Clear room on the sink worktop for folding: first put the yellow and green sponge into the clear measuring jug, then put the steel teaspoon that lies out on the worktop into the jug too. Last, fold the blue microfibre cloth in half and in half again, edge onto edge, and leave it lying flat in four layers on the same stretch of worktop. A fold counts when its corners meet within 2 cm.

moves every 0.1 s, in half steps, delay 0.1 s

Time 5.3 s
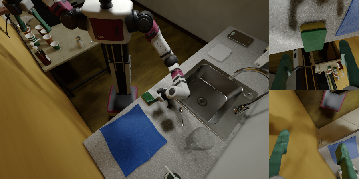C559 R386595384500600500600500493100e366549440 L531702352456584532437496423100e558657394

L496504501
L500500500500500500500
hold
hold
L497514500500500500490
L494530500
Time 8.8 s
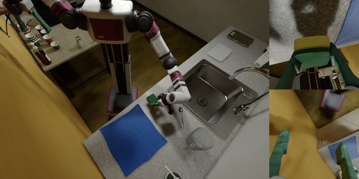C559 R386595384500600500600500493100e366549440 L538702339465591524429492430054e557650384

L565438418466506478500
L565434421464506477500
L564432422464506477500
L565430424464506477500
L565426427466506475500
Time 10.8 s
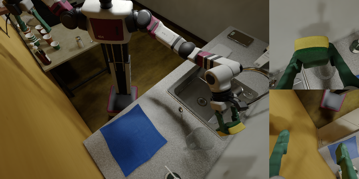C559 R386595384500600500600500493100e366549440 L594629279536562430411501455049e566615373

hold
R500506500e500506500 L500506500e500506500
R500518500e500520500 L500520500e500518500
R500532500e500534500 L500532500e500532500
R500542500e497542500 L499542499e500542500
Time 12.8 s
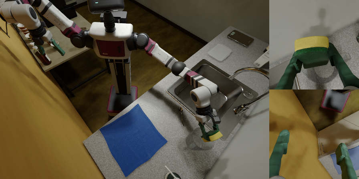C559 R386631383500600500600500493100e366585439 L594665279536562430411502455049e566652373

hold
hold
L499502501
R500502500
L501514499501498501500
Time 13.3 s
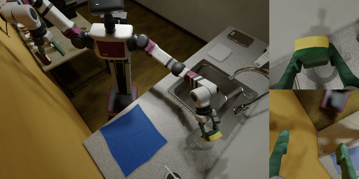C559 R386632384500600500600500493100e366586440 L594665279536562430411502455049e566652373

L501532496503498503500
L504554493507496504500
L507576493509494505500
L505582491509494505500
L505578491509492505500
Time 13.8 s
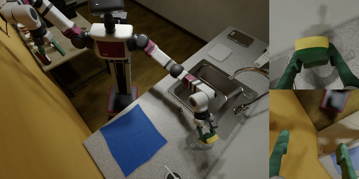C559 R386632384500600500600500493100e366586440 L595679277536567435412501452049e562656370

L504562493506492506500
L504546496503494503500
L504530496501494501500
L506520494500494500518
L504510496
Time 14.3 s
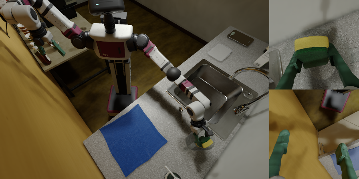C559 R386632384500600500600500493100e366586440 L596693276538571440415500447049e558656366

hold
hold
hold
hold
hold
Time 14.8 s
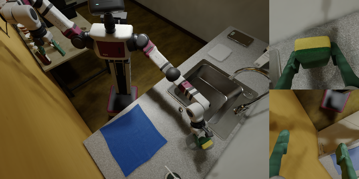C559 R386632384500600500600500493100e366586440 L597694275539570441416500445064e557655365

hold
hold
hold
hold
hold
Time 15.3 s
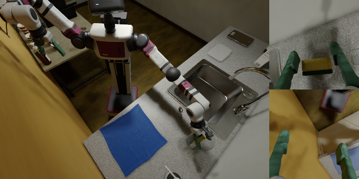C559 R386632384500600500600500493100e366586440 L597694275539570440416500445067e557655365

hold
hold
hold
hold
hold
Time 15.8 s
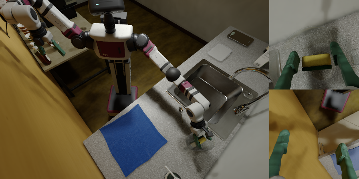C559 R386632384500600500600500493100e366586440 L597694275539570440416500445067e557655365

L497488503503500500500
L495472509
L492454514501500501500
L486444520503500503500
L482428527
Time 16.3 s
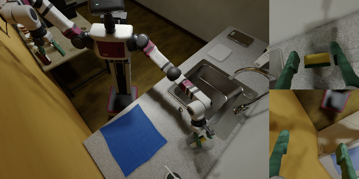C559 R386632383500600500600500493100e366586440 L596688277539571441416500445067e559655367

L479422536501502501469
L483442550497518503500
L487472565497536503500
L487502579501546499500
L485526588504550496500
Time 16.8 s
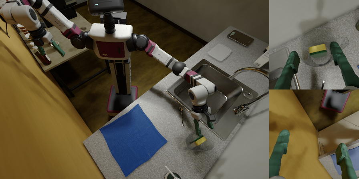C559 R385632383500600500600500493100e366586440 L591672289530571436410500457067e571655380

L482554582507546496500
L480578573508540494500
L482594568506534497500
L483600570504528501500
L484594571503520506500
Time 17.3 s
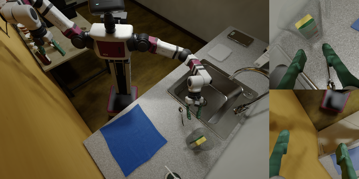C559 R386632384500600500600500493100e366586440 L586692312506573432400506498036e584655411

L486584570503512508500
L490562557502506507500
L492538537500504506500
L496518518
hold
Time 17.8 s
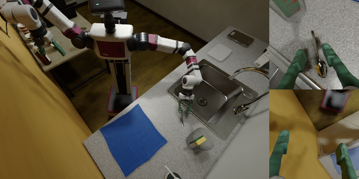C559 R386632384500600500600500493100e366586440 L583708327496574433400501506036e585656422

L500502500501500501500
hold
L500502500
L501510499
L501520496
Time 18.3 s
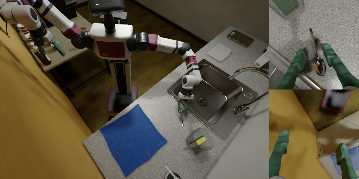C559 R386632384500600500600500493100e366586440 L583710327496574433400500507036e585656422

L501528493
L500532492
L498530493
L497524494
L497514497
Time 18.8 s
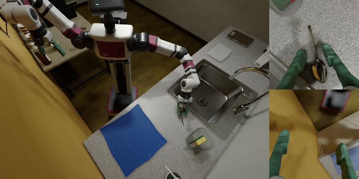C559 R386632384500600500600500493100e366586440 L583717325495574433400500507036e583665421

L500500500
hold
hold
hold
hold
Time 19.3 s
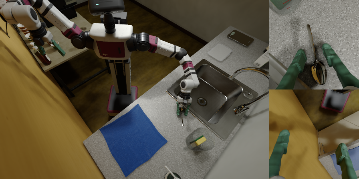C559 R386632384500600500600500493100e366586440 L583718325496574433400500507036e582666420

L500500500500500500484
hold
L500502500
hold
hold
hold
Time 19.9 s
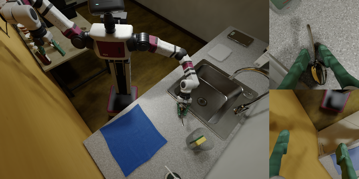C559 R386632384500600500600500493100e366586440 L583718325495574433400500507020e582667420

L500500500500500500480
hold
hold
hold
hold
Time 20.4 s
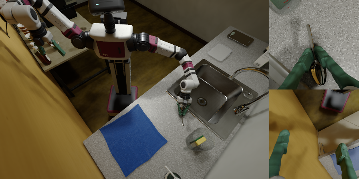C559 R386632384500600500600500493100e366586440 L583718325495574433400500507004e582667420

hold
hold
hold
L497480500504506499500
L499454496507512496500
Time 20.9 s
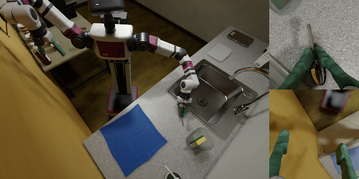C559 R386632384500600500600500493100e366586440 L583718325495575434400500507004e582667420

L504426484505522483500
L508404474502532469500
L506390465499536460500
L503382459493538455500
L508382457489538451500
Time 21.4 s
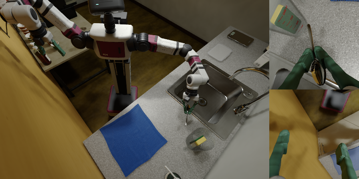C559 R386632384500600500600500493100e366586440 L584690318499577436412530537004e585649412

L513388457488538446500
L516402457488536444500
L515418459488536444500
L520436459492534442500
L525450460495530439500
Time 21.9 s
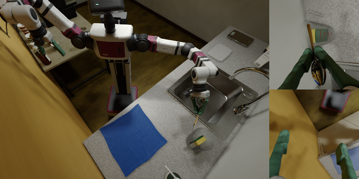C559 R386632384500600500600500493100e366586440 L588664306513567426457571556004e583644404

L525470457499528438500
L525490457506528439500
L523510461513526443500
L522522468516522449500
L517524477515516462500
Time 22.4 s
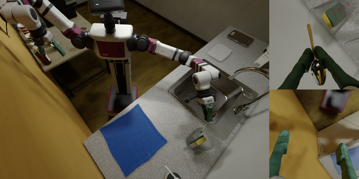C559 R386632384500600500600500493100e366586440 L594662296527561425510575565004e580649394

L510522487512510476500
L504514496507506487500
hold
hold
L499500501
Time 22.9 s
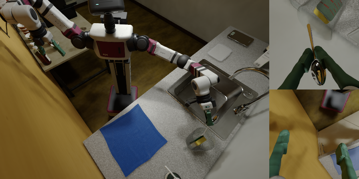C559 R386632384500600500600500493100e366586440 L596665293531561428527567569004e577652389

L499502499
L500510497506504494500
L499520496512508487500
L497532492521514478500
L497540489526520473500
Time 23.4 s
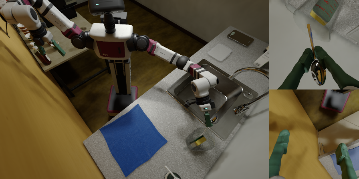C559 R386632384500600500600500493100e366586440 L596669293533564430535560572004e576653388

L493542485526522473500
L491542483528522474500
L490538485526522475500
L488534486524522478500
L488530486521520481500
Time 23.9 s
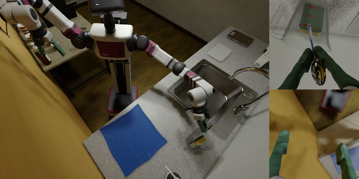C559 R386632384500600500600500493100e366586440 L594680288535572440563529572004e570658379

L490528485519518483500
L490526485518516484500
L490526487517516486500
L491524492515514487500
L493518493513512490520
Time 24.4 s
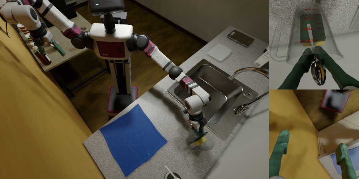C559 R386632384500600500600500493100e366586440 L591688284537577448577506563004e563659372

L497510497
L499504499501502499500
hold
hold
hold
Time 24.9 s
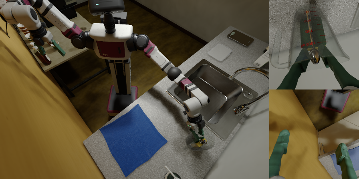C559 R386632384500600500600500493100e366586440 L591690284538577449580500560024e561659370

hold
hold
hold
L501500501
hold
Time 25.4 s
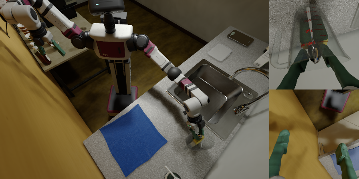C559 R386632384500600500600500493100e366586440 L590690284538577449580500560026e561659370

R500500500500500500460 L500500500500500500508
R500500500500500500460
R500500500500500500460
hold
hold
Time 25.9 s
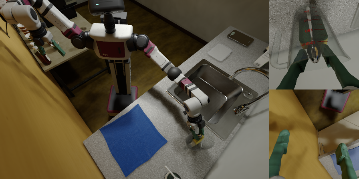C559 R386632384500600500600500493100e366586440 L591690284538578450580500560032e561659370

hold
hold
hold
hold
R500500500500500500460
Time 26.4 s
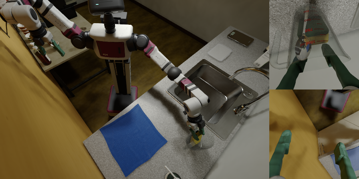C559 R386632384500600500600500493089e366586440 L591690284538578450580500560034e561659370

R500500500500500500460
R500500500500500500462
hold
hold
hold
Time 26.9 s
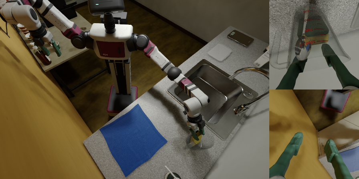C559 R386632384500600500600500493044e366586440 L591690284538578450580500560034e561659370

hold
R499502504
R493514510503500506500
R483528517507498510500 L499496501
R474542527509498514500 L497480506
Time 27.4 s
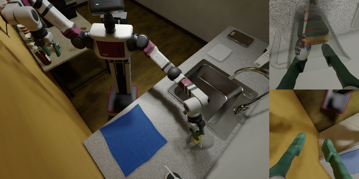C559 R384634385497600502600503493038e365587440 L590690284538578450580500560034e561659370

R468554533509496520500 L492460511
R462558533506494523500 L486440517501500501500
R462556530502494524500 L486430520
R472544520500494520500 L488442516
R482528510500494514500 L490462510
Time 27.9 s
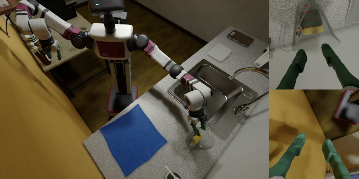C559 R375649393478597506598522498038e355596439 L588676288538578450580500560034e564655371

R492512503500496508500 L497482503
hold
hold
hold
hold
